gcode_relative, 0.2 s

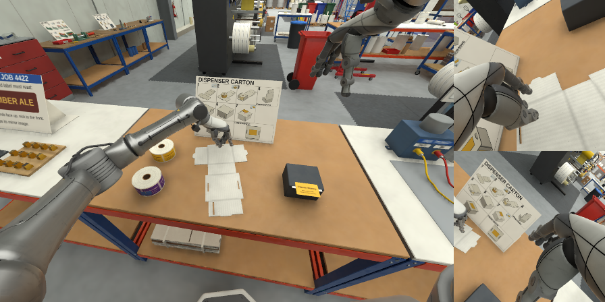R 530 -298 1271, 0 0 -100, 100 0 0, 104, tips 9 -10 133, 25 112 135, 7 113 135, -11 113 131. L 701 -33 931, 0 0 -100, -22 98 0, 12, tips 18 -49 133, 24 -101 138, 6 -54 135, -11 -60 132. Base. Camera 138 -10 1430, 72 -7 -69, -9 -100 0

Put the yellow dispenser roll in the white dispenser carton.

T2 G91 G1 X0.0 Y0.0 Z0.0 A0.0 B0.0 C0.0 S61.1
T2 M100 (thumb) -6.1 36.4 1.1
T2 M100 (index) 0.8 -5.3 -1.6
T2 M100 (middle) 0.9 -33.5 2.9
T2 M100 (ring) 0.0 20.1 -28.1
